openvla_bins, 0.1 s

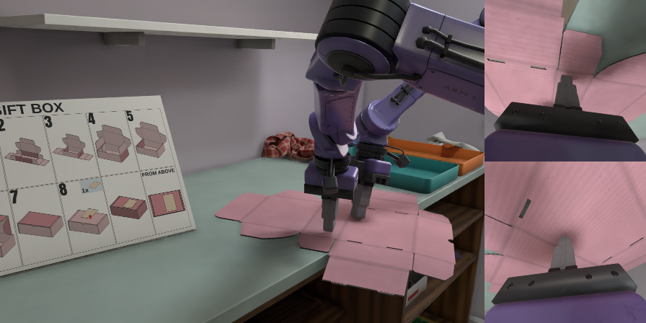R 261 114 1041, -19 98 5, 47 14 -87, 0. L 176 125 935, 5 91 41, -92 -12 36, 0. Base. Camera 1166, 2 -97 -23

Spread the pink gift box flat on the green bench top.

128 128 128 128 128 128 0 128 128 128 128 128 128 0 128 128 128
